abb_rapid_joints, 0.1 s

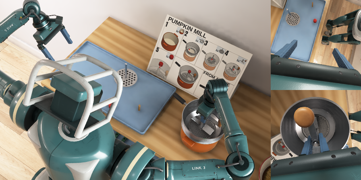R joints 102 58 -97 102 -83 92 -37, 460 -289 159, 0 0 -100, -99 17 0, 20. L joints 118 90 -89 114 -52 98 129, 322 332 286, 4 -50 -87, -100 -8 0, 109. Torso joints 396. Base. Camera -339 -433 1393, 50 30 -82, 56 -83 3
T_ROB_R: MoveAbsJ [101.6,57.8,-96.8,101.6,-83.3,91.8,-36.8], vmax, fine, tool0;
T_ROB_R: g_MoveTo 19.8;
T_ROB_L: MoveAbsJ [117.6,90.2,-88.7,114.3,-52.0,98.4,129.3], vmax, fine, tool0;
T_ROB_L: g_MoveTo 108.9;
Set_torso [395.6];
Set_base [0.0,0.0,0.0];

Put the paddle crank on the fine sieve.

T_ROB_R: MoveAbsJ [100.8,58.0,-97.0,101.8,-83.8,90.9,-36.7], vmax, fine, tool0;
T_ROB_R: g_MoveTo 0.0;
Set_base [0.2,0.0,0.0];
